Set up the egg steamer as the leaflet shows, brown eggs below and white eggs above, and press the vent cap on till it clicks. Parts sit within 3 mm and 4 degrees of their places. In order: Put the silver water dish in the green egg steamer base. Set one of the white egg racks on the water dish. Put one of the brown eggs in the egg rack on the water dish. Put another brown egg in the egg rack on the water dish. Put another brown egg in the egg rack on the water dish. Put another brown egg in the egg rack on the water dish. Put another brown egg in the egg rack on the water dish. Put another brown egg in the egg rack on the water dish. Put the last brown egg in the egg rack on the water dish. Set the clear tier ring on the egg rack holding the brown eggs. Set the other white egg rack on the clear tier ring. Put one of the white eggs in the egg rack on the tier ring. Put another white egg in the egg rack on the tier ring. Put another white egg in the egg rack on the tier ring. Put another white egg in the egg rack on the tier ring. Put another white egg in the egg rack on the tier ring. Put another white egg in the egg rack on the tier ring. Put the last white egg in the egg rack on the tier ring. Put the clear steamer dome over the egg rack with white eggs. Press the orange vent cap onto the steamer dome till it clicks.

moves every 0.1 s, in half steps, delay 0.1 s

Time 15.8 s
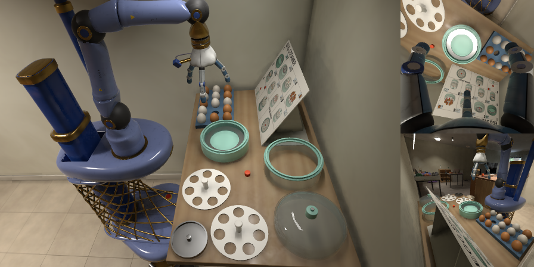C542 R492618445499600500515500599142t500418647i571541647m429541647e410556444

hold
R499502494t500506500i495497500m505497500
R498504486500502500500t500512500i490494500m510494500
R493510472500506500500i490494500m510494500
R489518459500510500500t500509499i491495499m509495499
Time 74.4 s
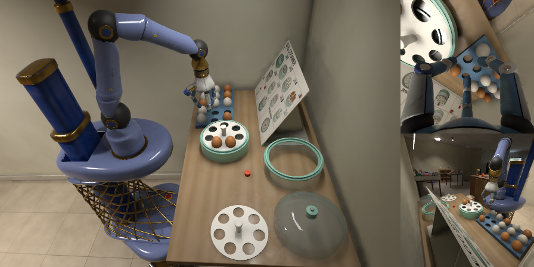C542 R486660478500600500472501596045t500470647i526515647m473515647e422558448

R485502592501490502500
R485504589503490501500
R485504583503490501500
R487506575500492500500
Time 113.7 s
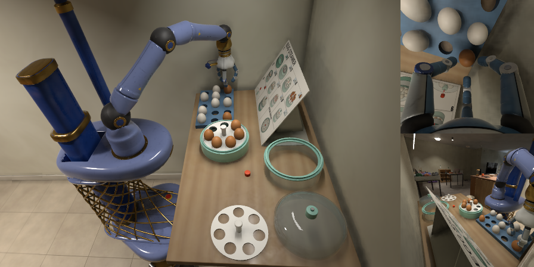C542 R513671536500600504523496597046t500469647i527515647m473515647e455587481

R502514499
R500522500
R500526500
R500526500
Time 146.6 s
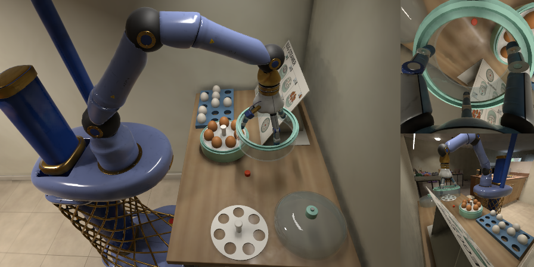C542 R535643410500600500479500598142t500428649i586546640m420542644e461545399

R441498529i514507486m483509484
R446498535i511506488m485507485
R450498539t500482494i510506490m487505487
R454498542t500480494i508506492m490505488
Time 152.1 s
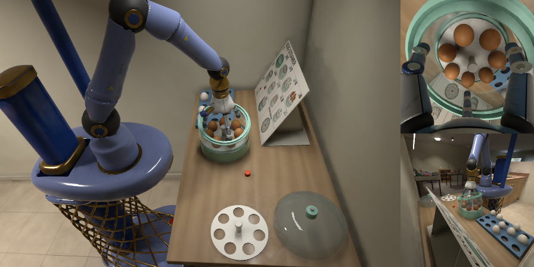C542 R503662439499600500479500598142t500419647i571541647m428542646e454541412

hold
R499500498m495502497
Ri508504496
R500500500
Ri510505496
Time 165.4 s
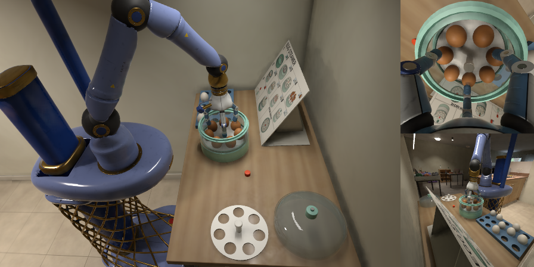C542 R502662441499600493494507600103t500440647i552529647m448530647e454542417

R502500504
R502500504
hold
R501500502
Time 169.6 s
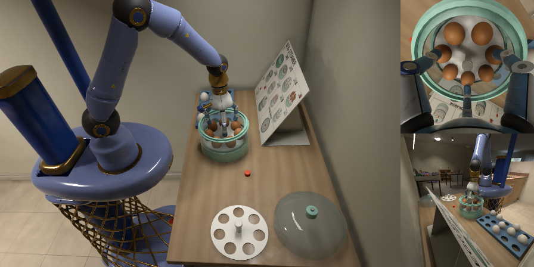C542 R503663442499600493494506600104t500440647i552529647m447530647e454542417

R500498500
R500496500
R500496500m501500500
Rm501499500
hold
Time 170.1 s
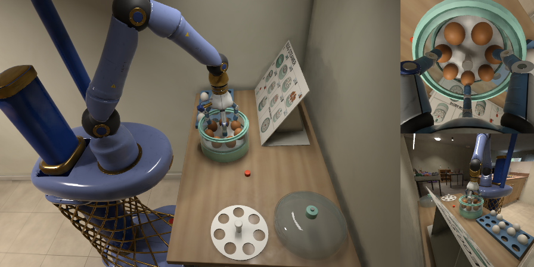C542 R503662442499600493494507600103t500440647i552529647m448530647e454542417

hold
R500498496t500506500i496498500m504497500
R501498493t500511500i491495500m509495500
R501500493t500511500i490495500m510494500
R499502494t500508500i491495500m509495500
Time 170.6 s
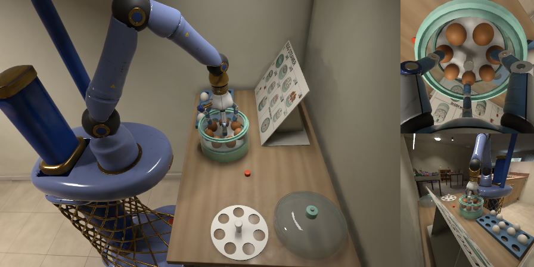C542 R503662441499600493494507600087t500449647i545526647m455526647e454542417

R499502494i496498500m504498500
R500502496t500495500i497498500m503498500
R501504497t500505499i488493498m512493498
R499506498t500502500i497499500m503498500
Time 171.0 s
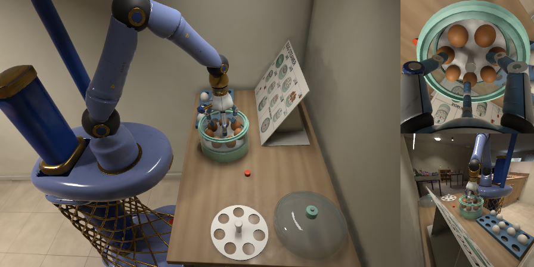C542 R503663440499600493494507600077t500450647i539522647m461522647e454542417

R500504500t500509499i493496499m507496499
Rt500500501i505503500m494503500
R500500500t500499500m495503500
hold
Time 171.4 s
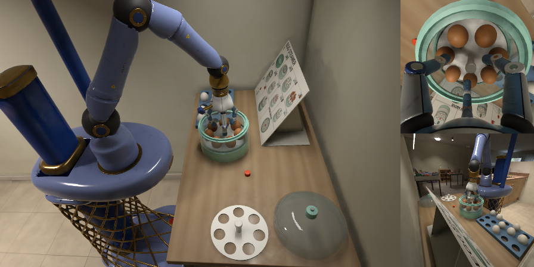C542 R503663440499600493494507600071t500455647i537521646m463522646e454542417

hold
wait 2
R501500502
R503500501
R503498501
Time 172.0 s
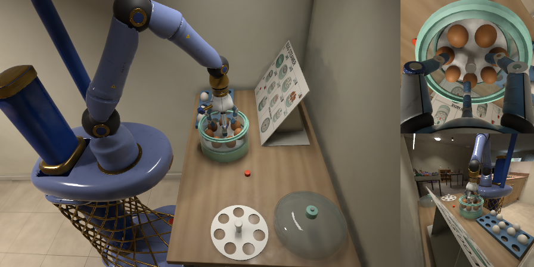C542 R503663441499600493494507600075t500454647i539523646m460523646e455542417

R502498504
hold
R502500504
hold
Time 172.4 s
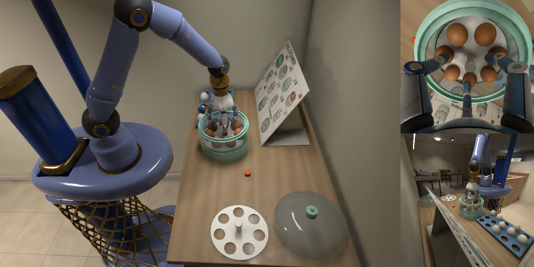C542 R503663441499600493494507600075t500454647i539523646m460523646e455542417

R502500504
hold
R501498502
hold
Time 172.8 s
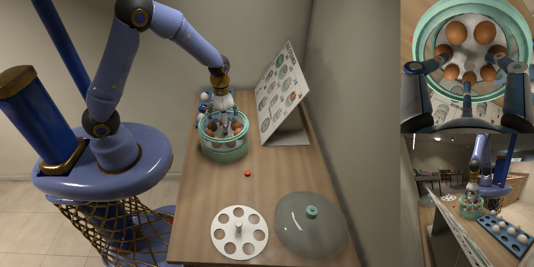C542 R504663442499600493494507600075t500454647i539523646m460523646e455543417

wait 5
R500500500
R500502500
hold
hold
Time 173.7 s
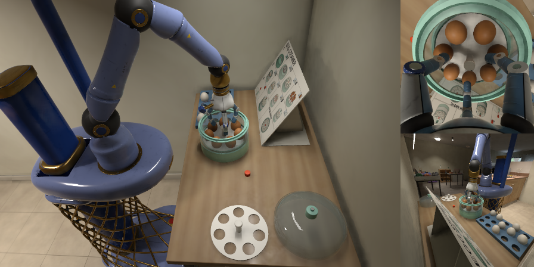C542 R504663442499600493494507600075t500454647i539523646m460523646e455543417

R500500500
hold
R502502499
hold
R500500500
Rm499500501
hold
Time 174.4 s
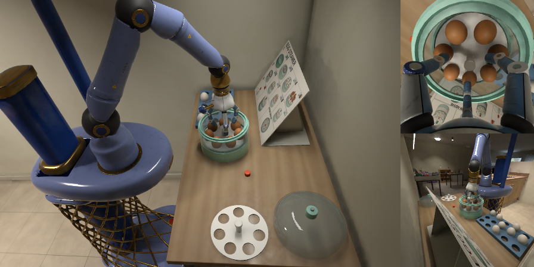C542 R504663442499600493494507600075t500454647i539523646m461523646e455543417

hold
hold
Rm498501500
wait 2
R501500497
hold
R503500496
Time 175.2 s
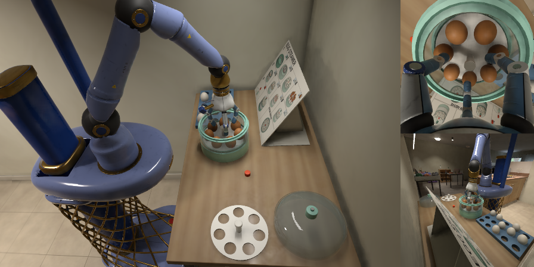C542 R504663442499600493494507600075t500454647i539523646m461523646e455543417

R502500499
R501500502m498500501
R502500504
Rm498501501
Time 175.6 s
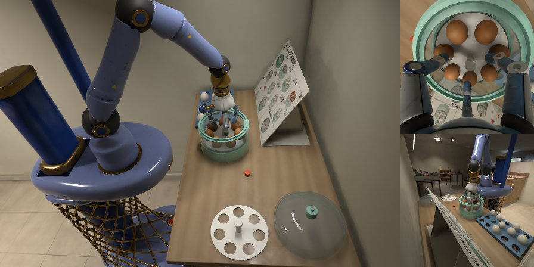C542 R504663442499600493494507600075t500454647i539523646m461522647e456543417

R503500501
R504500503m497502500
R502502504
Rm496502500
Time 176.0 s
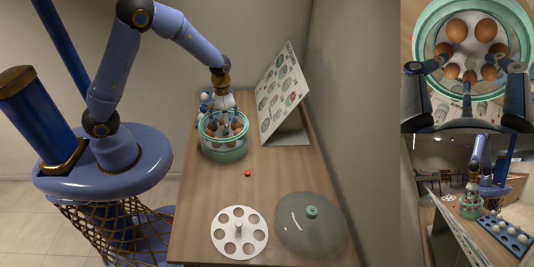C542 R505663442499600493494507600074t500454647i539523646m461522647e456543417

R501502502m496503500
hold
Rm496504500
hold
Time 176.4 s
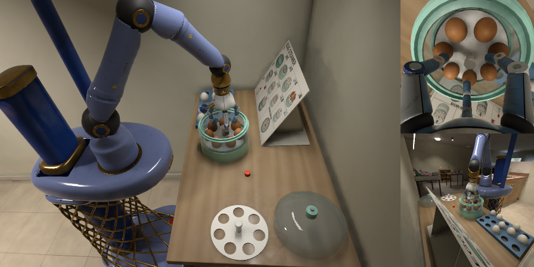C542 R505663442499600493494507600074t500454647i539523646m461522646e456543418

Rm496504501
Rm496504501
hold
hold
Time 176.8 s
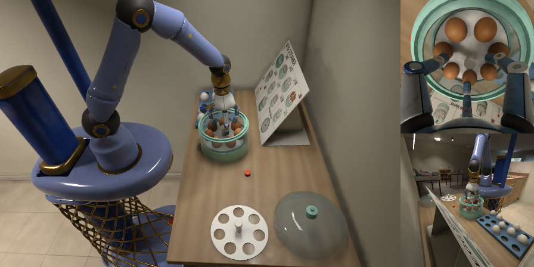C542 R505663442499600493494506600075t500454647i539523646m460523646e456543418

R501502502
hold
R501502502
R502502504
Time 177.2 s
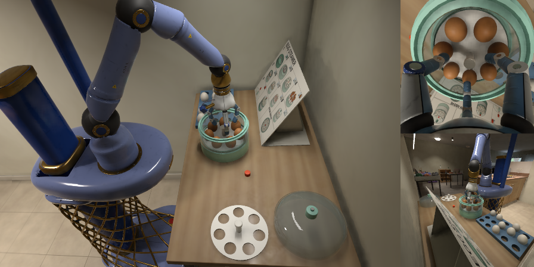C542 R505663443499600493494506600075t500454647i539523646m460523646e456543418

hold
R503500501
Rm496504501
hold
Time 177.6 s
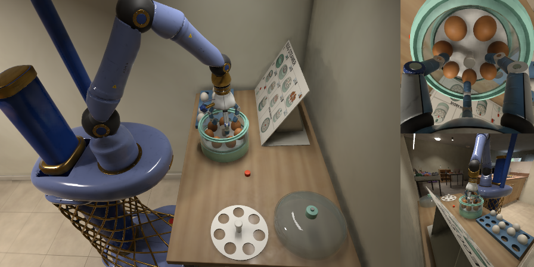C542 R505663443499600493494506600076t500454647i539523646m460524647e456543418

Rm496503501
R500498500
R499494498
R499490498
